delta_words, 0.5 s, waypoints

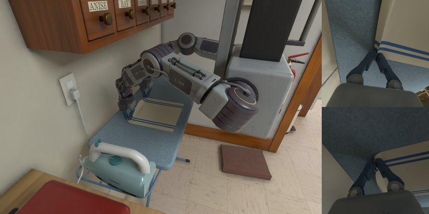R -87 506 925, 0 100 0, 95 0 -31, 1. L -159 507 705, 0 100 0, 95 0 -31, 1. Base. Camera 1412, 0 54 84, 100 0 0

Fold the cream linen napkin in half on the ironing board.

R right 8 up 22 near 2 tipaway 0 close 1 L right 8 up 22 near 2 tipaway 0 close 1 B500500500
